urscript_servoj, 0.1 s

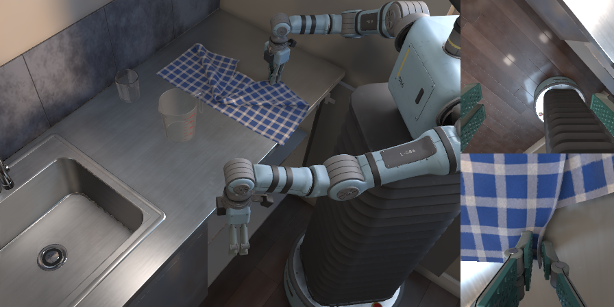R joints 2 52 88 52 -92 -33, 312 -470 929, -1 1 -100, 51 -86 -1, 11. L joints 63 0 42 0 -106 0, 552 212 1054, 0 0 -100, 0 -100 0, 120. Torso joints 484. Camera 675 782 2090, -11 -61 -78, -99 13 4
servoj([0.0405, 0.9045, 1.5338, 0.9091, -1.5973, -0.5693]) # right
rq_move(231) # right
servoj([1.1073, -0.0001, 0.7370, -0.0007, -1.8447, -0.0011]) # left
rq_move(0) # left
set_torso([0.484])

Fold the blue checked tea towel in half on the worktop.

servoj([0.0153, 0.9119, 1.5660, 0.9142, -1.5842, -0.5440]) # right
rq_move(234) # right
servoj([1.1058, 0.0002, 0.7406, -0.0004, -1.8465, -0.0013]) # left
